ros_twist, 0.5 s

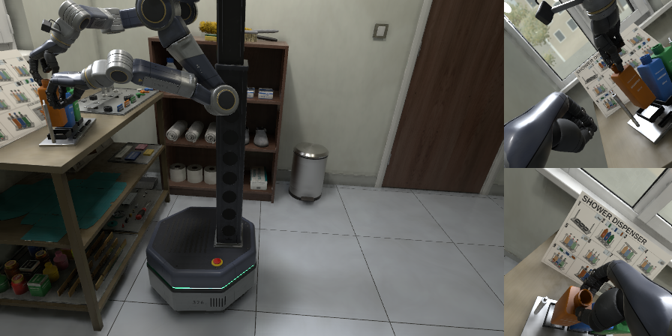R 491 112 963, 2 10 -99, 100 -9 1, 21, tips 16 26 124, 24 64 126, 6 60 123, -10 43 56, -22 42 51. L 371 259 933, 49 -8 -87, -85 14 -50, 0, tips 14 -47 122, 22 -51 125, 3 -49 124, -12 -51 122, -28 -53 110. Base. Camera -144 1173 1199, -5 -89 -45, -100 3 5

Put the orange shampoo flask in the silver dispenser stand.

right_twist: {linear: {x: 0.000, y: -0.003, z: -0.020}, angular: {x: 0.11, y: -0.01, z: 0.01}}
right_gripper: {position: 0.005}
right_thumb: {thumb_x: 0.001, thumb_y: 0.007, thumb_z: 0.000}
right_index: {index_x: 0.000, index_y: 0.000, index_z: 0.000}
right_middle: {middle_x: -0.002, middle_y: -0.005, middle_z: -0.001}
right_ring: {ring_x: 0.000, ring_y: 0.000, ring_z: 0.000}
right_little: {little_x: 0.000, little_y: 0.000, little_z: 0.000}
left_twist: {linear: {x: 0.000, y: 0.000, z: 0.000}, angular: {x: 0.00, y: 0.00, z: 0.00}}
left_gripper: {position: 0.000}
left_thumb: {thumb_x: 0.000, thumb_y: 0.000, thumb_z: 0.000}
left_index: {index_x: 0.000, index_y: 0.000, index_z: 0.000}
left_middle: {middle_x: 0.000, middle_y: 0.000, middle_z: 0.000}
left_ring: {ring_x: 0.000, ring_y: 0.000, ring_z: 0.000}
left_little: {little_x: 0.000, little_y: 0.000, little_z: 0.000}
cmd_vel: {linear: {x: 0.000, y: 0.000}, angular: {z: 0.000}}
